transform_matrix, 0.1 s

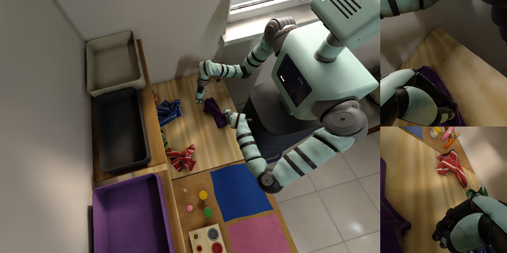R 425 -191 78, 0 0 -100, 68 74 0, 0, tips 12 45 99, 17 35 98, 4 33 94. L 304 -47 46, 0 0 -100, -6 100 0, 0, tips 11 -35 104, 19 -42 106, 3 -39 106. Base. Camera 568 332 955, -4 -40 -92, -96 25 -7
right matrix: -0.735 0.678 0.001 0.425 0.678 0.735 -0.003 -0.191 -0.003 -0.002 -1.000 0.078; gripper: 0.000; thumb: 0.012 0.045 0.099; index: 0.017 0.035 0.098; middle: 0.004 0.033 0.094
left matrix: -0.998 -0.062 -0.002 0.304 -0.062 0.998 -0.002 -0.047 0.002 -0.002 -1.000 0.046; gripper: 0.000; thumb: 0.011 -0.035 0.104; index: 0.019 -0.042 0.106; middle: 0.003 -0.039 0.106
base: 0.000 0.000 0.000

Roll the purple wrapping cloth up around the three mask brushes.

right gripper: 0.031; thumb: 0.013 0.015 0.105; index: 0.019 0.065 0.105; middle: 0.004 0.064 0.104
left thumb: 0.017 -0.064 0.088; index: 0.015 -0.020 0.094; middle: 0.005 -0.028 0.099
